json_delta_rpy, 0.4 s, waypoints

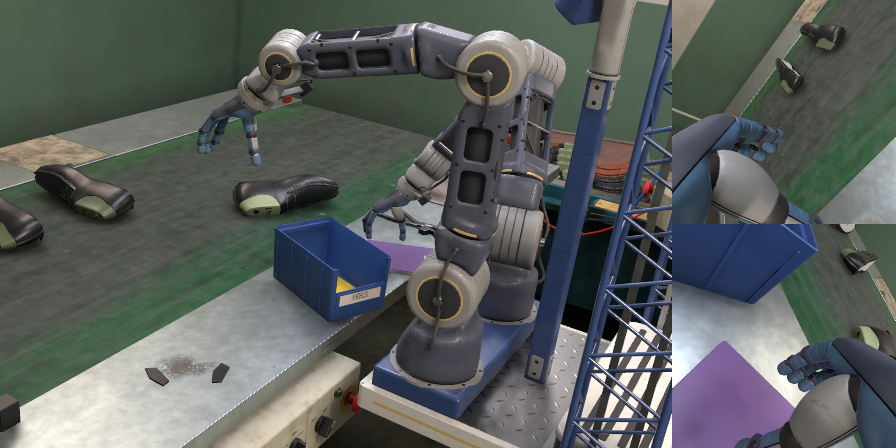R 560 -338 69, -8 -2 -100, 93 36 -9, 66, tips 13 0 105, 18 77 106, 3 79 105, -10 80 102. L 603 208 390, 0 0 -100, -100 0 0, 81, tips 13 10 103, 18 -89 104, 3 -89 105, -11 -90 102. Camera -236 1283 854, 46 -80 -39, -84 -53 9

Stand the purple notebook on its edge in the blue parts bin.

{"right": {"position": {"x": -39.9, "y": -23.2, "z": -0.7}, "rotation": {"roll": 7.0, "pitch": -15.9, "yaw": 0.0}, "grip": 0.50, "thumb": {"thumb_x": 0.5, "thumb_y": 15.2, "thumb_z": -0.4}, "index": {"index_x": 0.0, "index_y": -8.8, "index_z": -0.5}, "middle": {"middle_x": 0.0, "middle_y": -8.4, "middle_z": -0.4}, "ring": {"ring_x": 0.0, "ring_y": -10.3, "ring_z": 0.1}}, "left": {"position": {"x": 0.1, "y": 0.0, "z": 0.0}, "rotation": {"roll": 0.0, "pitch": -0.1, "yaw": 0.0}}}
